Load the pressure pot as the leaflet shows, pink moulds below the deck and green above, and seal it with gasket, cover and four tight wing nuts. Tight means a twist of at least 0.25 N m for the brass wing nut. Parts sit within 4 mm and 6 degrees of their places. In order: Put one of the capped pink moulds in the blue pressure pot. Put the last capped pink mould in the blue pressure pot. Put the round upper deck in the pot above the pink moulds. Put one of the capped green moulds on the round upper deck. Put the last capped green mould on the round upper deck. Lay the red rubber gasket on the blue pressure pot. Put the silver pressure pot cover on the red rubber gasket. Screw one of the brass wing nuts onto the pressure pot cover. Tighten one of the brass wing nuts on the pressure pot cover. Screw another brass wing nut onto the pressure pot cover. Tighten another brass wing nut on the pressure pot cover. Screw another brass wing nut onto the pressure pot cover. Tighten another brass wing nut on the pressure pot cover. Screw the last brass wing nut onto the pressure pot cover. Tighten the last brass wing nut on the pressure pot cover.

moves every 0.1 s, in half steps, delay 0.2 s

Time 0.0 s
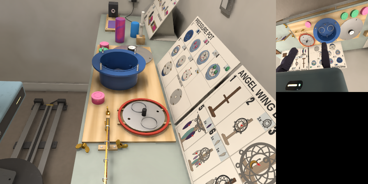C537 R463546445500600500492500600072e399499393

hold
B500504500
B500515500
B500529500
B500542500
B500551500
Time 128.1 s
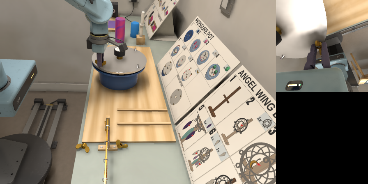C537 R474607430500600500486500401014e415514393

R498500502500538500500
R498500500500538500500
R498500500500538500500
R498500500500538500500
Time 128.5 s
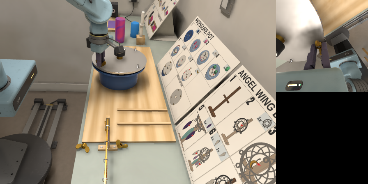C537 R474607430500600500462500407014e414512395

R498500502500538500500
R498500502500538500500
R498500502500538500500
R498500500500538500500
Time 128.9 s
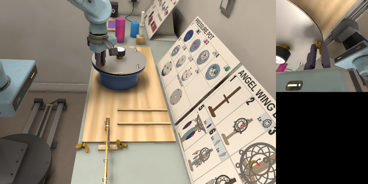C537 R473607430500600500437500422014e413511398

R498500500500536500500
R500500500500536500500
R500500500500538500500
R500498500500538500500
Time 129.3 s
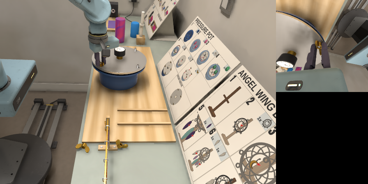C537 R473607430500600500418500442014e412509401

R498498500500538500500
R500498500500538500500
R500498500500538500500
R500498500500538500500
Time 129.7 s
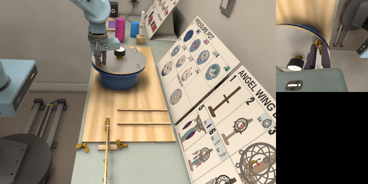C537 R473607431500600501405500468014e412508404

R500500500498538500500
R500500500498538500500
R500500500500538500500
R500500500500538500500
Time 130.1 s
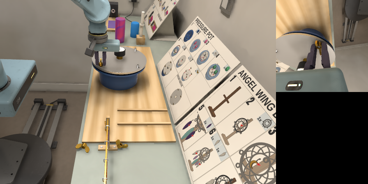C537 R473607431500600501400500492014e412507407

R500500500500538500500
R500500500500538502500
R500500500500538502500
R500500500498536500500
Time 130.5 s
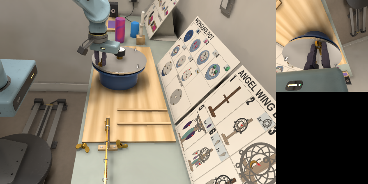C537 R473608432500600501403500525014e411507409

R500500500498538500500
R500500500500538500500
R500500500500538500500
R500500500500538500500e500500504
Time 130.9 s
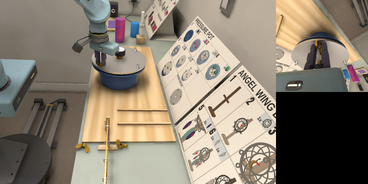C537 R473608432500600501414500551014e411506412

R500498500500538502500
R500498500500538502500
R502498500500538500500
R502498500500538500500
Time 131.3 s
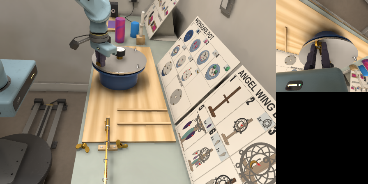C537 R473608433500600501429499571014e411506414

R502498500500536500500
R502498500500536500500
R502498500500538500500
R502498500500538500500
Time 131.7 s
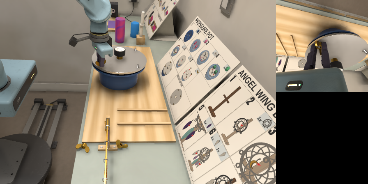C537 R474608433500600501455499589014e411506416

R502498500500538502500
R502498500500538502500
R502498498500536500500
R502500498500536500500
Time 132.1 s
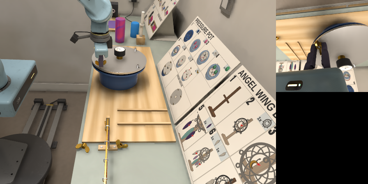C537 R474608433500600501482499598014e412506418

R500500498500530500500
R500500498500520500500
R500500498500512500500
hold
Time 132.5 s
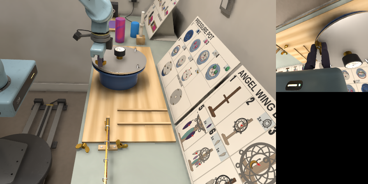C537 R475608433500600501504499600014e412506420

hold
R500500500500506500500
R500500500500516500500
R500500498500526500500
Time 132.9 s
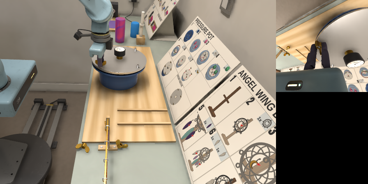C537 R475608433501600501510499600014e412506421

R500500498500534500500
R500500498500538502500
R502500498500538502500
R502500500500538500500
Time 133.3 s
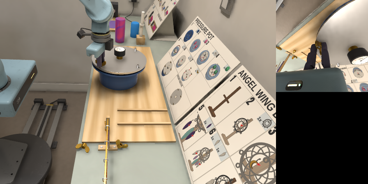C537 R475608433501600501531499595014e412505422

R502500498500538500500
R502498498500536500500
R502498498500536500500
R502498500500538500500
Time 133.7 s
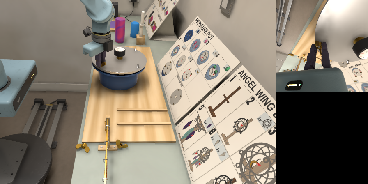C537 R475608433501600501554499584014e412506424

R500498500500538500500
R500498498500538500500
R500498498500538500500
R500498498500538500500
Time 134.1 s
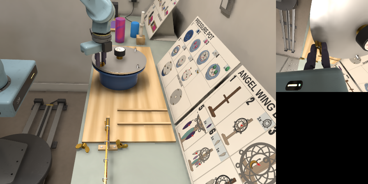C537 R476608432501600500578499563014e412505426

R500498498500538500500
R500498498500536500500
R500498498500536500500e502500502
R500498498500538500500
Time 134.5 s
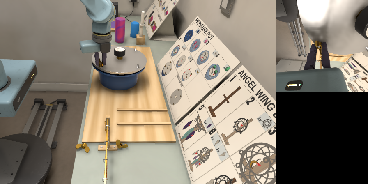C537 R476608432501600500592499539014e412506428

R500498498500538500500
R500498498500538500500
R500498498500538500500
R500498498500536500500
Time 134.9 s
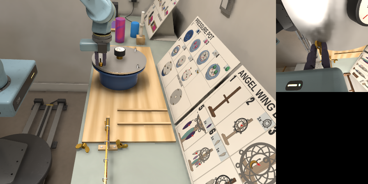C537 R476608431501600500599499511014e412505430

R500498498500536500500
R500498498500538500500
R498498498502538500500
R498498498502538500500
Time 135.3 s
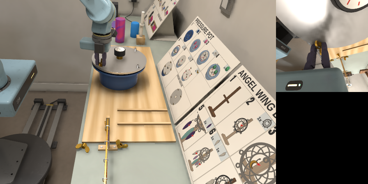C537 R476608431501600499599499483014e412506432

R498498498500538500500
R498498498500538500500
R498498498500536500500
R498498498500536500500
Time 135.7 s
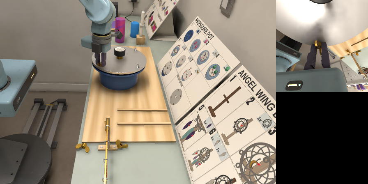C537 R476608431501600500591499458014e412506434

R498498498500538500500
R498498498500538500500
R498498500500538500500
R498498500500538500500
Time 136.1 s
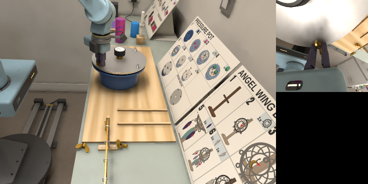C537 R476608430501600500576499435014e412506436

R498498500500536500500
R498498500500536500500
R498498500500538500500
R500498500500538500500e498500502
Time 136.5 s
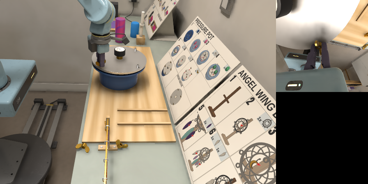C537 R475608430500600499552499414014e412506438

R500498500500538500500
R500498500502538500500
R500498500500536500500
R500498500500536500500
